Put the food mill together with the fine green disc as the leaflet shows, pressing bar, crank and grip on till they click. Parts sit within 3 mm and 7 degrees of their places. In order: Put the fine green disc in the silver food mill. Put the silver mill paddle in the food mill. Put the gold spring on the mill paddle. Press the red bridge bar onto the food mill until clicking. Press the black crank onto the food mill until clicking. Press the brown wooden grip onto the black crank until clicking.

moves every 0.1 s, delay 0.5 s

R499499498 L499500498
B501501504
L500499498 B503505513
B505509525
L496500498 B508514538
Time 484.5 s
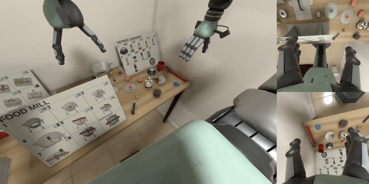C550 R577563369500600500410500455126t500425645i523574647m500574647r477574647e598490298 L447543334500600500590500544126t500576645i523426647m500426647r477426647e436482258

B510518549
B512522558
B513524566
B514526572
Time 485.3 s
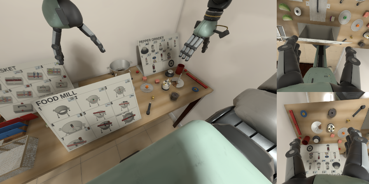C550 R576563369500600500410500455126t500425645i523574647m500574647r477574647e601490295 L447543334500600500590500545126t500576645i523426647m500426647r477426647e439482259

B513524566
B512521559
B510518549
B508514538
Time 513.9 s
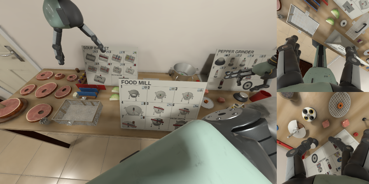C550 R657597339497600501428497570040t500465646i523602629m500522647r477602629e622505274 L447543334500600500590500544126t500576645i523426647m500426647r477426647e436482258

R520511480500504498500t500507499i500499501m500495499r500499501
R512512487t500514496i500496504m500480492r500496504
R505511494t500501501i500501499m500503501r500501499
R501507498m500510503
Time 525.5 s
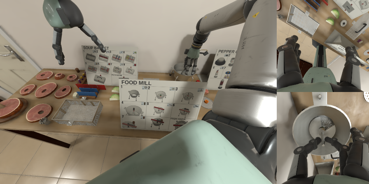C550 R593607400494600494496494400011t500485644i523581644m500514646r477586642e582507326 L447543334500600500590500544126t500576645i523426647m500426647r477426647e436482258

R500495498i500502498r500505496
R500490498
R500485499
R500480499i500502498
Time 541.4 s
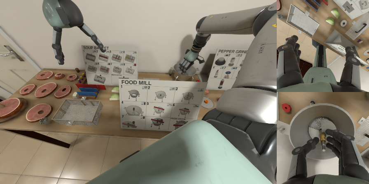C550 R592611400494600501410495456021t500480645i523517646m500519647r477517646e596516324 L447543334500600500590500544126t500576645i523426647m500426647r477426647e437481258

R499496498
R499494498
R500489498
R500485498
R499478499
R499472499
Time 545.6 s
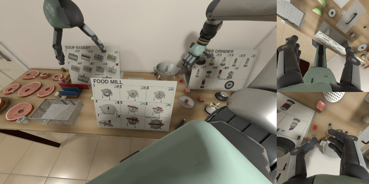C550 R588594386493600501410494456030t500475645i523523646m500523646r477523646e602506311 L447543334500600500590500544126t500576645i523426647m500426647r477426647e436482258

Rt500456501i500567487m500540501r500567487
Rt500459497i500559480m500539497r500559480
Rt500474495m500525495
Rt500486495
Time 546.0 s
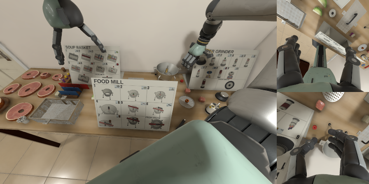C550 R588593385494600501410495456030t500475645i523523647m500523646r477523647e603505311 L447543334500600500590500544126t500576645i523426647m500426647r477426647e437482258

Rt500494497i500506495r500506495
hold
R502499496
R508501491500501500500
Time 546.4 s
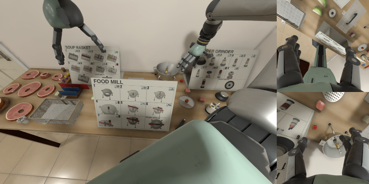C550 R588593385494600501410495456106t500438650i523586641m500562650r477587641e603505311 L447543334500600500590500544126t500576645i523426647m500426647r477426647e436482258

R517504484500502500500
R528506476500503501500e518503481
R536508470500505501500
R540509466500506501500e524506472
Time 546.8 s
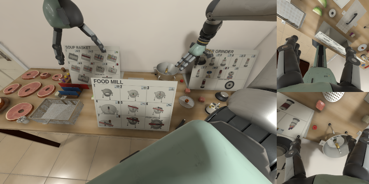C550 R588593385494600501410495456126t500426645i523602630m500574647r477602630e603505311 L447543334500600500590500544126t500576645i523426647m500426647r477426647e436482258

R540511464499505500500
R541511463499505500500
R541511463499506500500
R542511463499507501500
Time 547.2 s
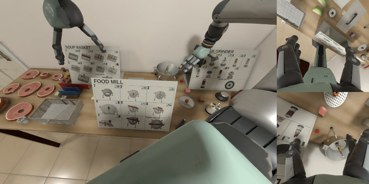C550 R595595380493600501409494458126t500425645i523603629m500574646r477603629e609507305 L447543334500600500590500544126t500576645i523426647m500426647r477426647e437482258

R543511464499507501500
R542511464499506500500
R542511464499506500500
R541511464499507500500
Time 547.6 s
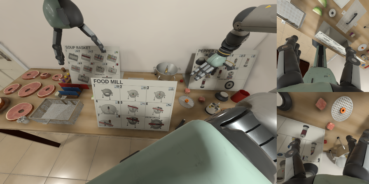C550 R612600365492600501406493466126t500425645i523603629m500574646r477603629e619510291 L447543334500600500590500544126t500576645i523426647m500426647r477426647e436482258

R542510465499507500500
R542509465499506501500
R542509464499506501500
R542509464499506500500
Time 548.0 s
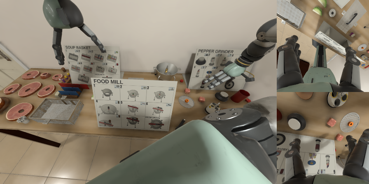C550 R631606350490600501404491475126t500425645i523603629m500574646r477603629e624510278 L447543334500600500590500544126t500576645i523426647m500426647r477426647e436482258

R542510463499506500500
R541511464499506500500
R539512466499505500500
R536514470499505500500
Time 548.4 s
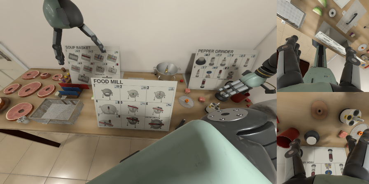C550 R649611335489599500402489485126t500425645i523603629m500574646r477603629e626510270 L447543334500600500590500544126t500576645i523426647m500426647r477426647e436482259

R531515475500504500500
R522516481
R514515487500501499500
R506513493
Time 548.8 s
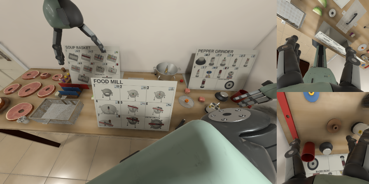C550 R667616320488599500401488494126t500425645i523603629m500574646r477603629e627513267 L447543334500600500590500544126t500576645i523426647m500426647r477426647e436482259

R502508497
R499504499
hold
hold
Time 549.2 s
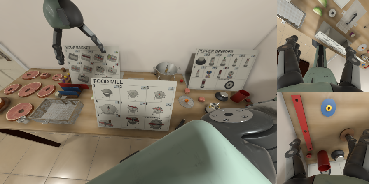C550 R680622309487599500401487500126t500425645i523603629m500574646r477603629e629518268 L447543334500600500590500544126t500576645i523426647m500426647r477426647e436482259

R501504499500501500500
R502511500
R502515501500501500500
R501515501
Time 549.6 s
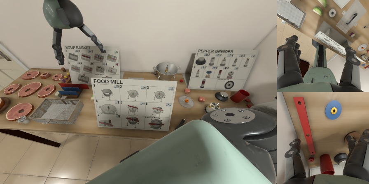C550 R682627308488599500401488500126t500425645i523603629m500574646r477603629e631521268 L447543334500600500590500544126t500576645i523426647m500426647r477426647e436482259

R497513500
R492509499
R486504498
R483500499
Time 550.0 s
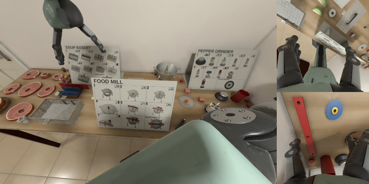C550 R683629308488599500401488501126t500425645i523603629m500574646r477603629e631523269 L447543334500600500590500544126t500576645i523426647m500426647r477426647e436482259

R482498499
R483499499
R488499499
R491499499
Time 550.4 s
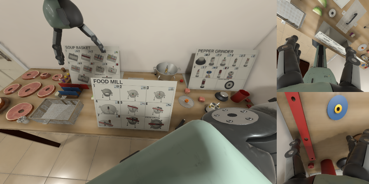C550 R681635309488599500401488502126t500425645i523603629m500574646r477603629e632526269 L447543334500600500590500544126t500576645i523426647m500426647r477426647e436482259

R495499499
hold
hold
R502493499500501500500t500504500m500496500
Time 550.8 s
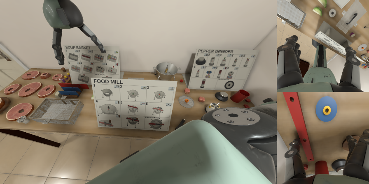C550 R675636309488599500401488502126t500424645i523603629m500574646r477603629e632523265 L447543334500600500590500544126t500576645i523426647m500426647r477426647e436482259

R504487499500501499500t500508500m500493500
R505485499500501498500t500510500m500490500
R505488498t500511500m500490500
R506492498500501499500t500509500m500490500
